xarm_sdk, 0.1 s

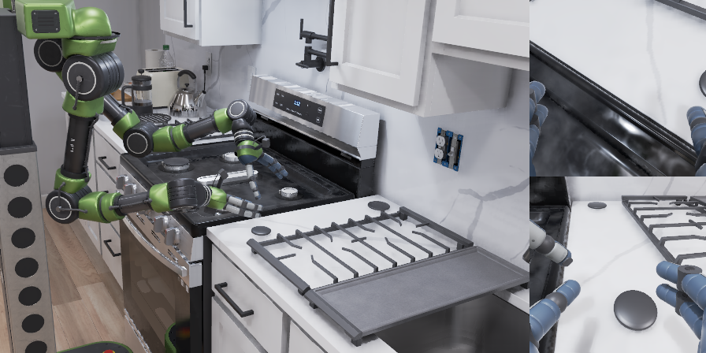R 472 -367 70, 92 -22 -32, -18 -97 14, 70, tips 0 -44 145, 12 43 147, -12 43 146. L 579 -278 96, 42 -43 -80, -85 -49 -18, 126, tips 0 75 145, 12 -74 147, -12 -74 147. Base. Camera -272 -1754 725, 46 82 -34, 88 -48 3
right.set_servo_cartesian([472.3, -366.5, 70.0, 156.2, -69.4, 11.9])
right.set_gripper_position(474)
right.move_thumb(0.0, -44.0, 145.4)
right.move_index(11.5, 43.4, 146.6)
right.move_middle(-11.5, 43.5, 146.3)
left.set_servo_cartesian([579.3, -278.2, 95.6, -167.3, -35.1, -67.3])
left.set_gripper_position(850)
left.move_thumb(0.0, 75.2, 145.4)
left.move_index(11.5, -74.1, 146.5)
left.move_middle(-11.5, -74.1, 146.5)
base.move(0.0, 0.0, 0.0)

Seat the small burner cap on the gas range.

right.set_servo_cartesian([471.3, -388.0, 62.1, 153.1, -70.1, 15.5])
right.set_gripper_position(475)
right.move_thumb(0.0, -44.3, 145.4)
right.move_index(11.5, 43.5, 146.5)
right.move_middle(-11.5, 43.7, 146.5)
left.set_servo_cartesian([583.8, -345.2, 82.3, -165.9, -34.0, -72.6])
base.move(0.1, 0.1, 0.0)
